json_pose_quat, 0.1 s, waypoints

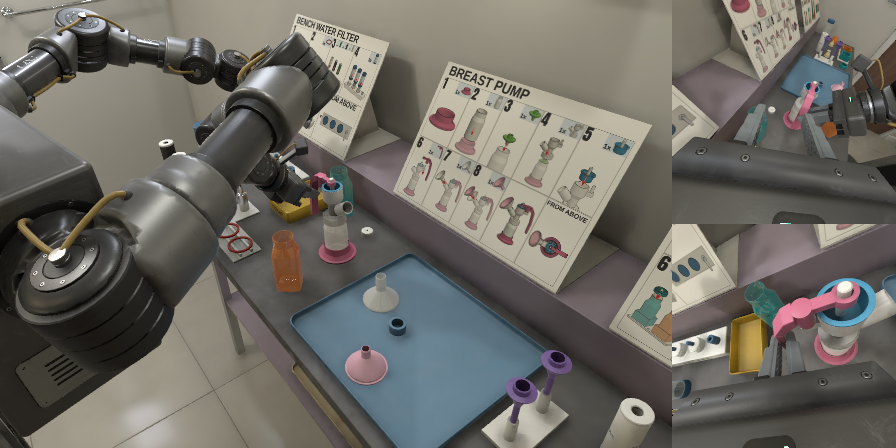R 604 39 135, 75 1 -67, -16 -97 -20, 8. L 661 129 242, 7 -88 -47, -100 -9 0, 51. Base. Camera -8 -644 710, 57 57 -59, 68 -74 -6
{"right": {"position": [0.604, 0.039, 0.135], "rotation": [0.058, -0.905, 0.116, -0.405], "gripper": 0.008}, "left": {"position": [0.661, 0.129, 0.242], "rotation": [0.350, 0.631, -0.579, 0.380], "gripper": 0.051}, "base": [0.000, 0.000, 0.000]}

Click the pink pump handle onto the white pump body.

{"right": {"position": [0.603, 0.038, 0.136], "rotation": [0.059, -0.907, 0.119, -0.399], "gripper": 0.000}, "left": {"position": [0.661, 0.128, 0.242], "rotation": [0.350, 0.632, -0.578, 0.380]}}
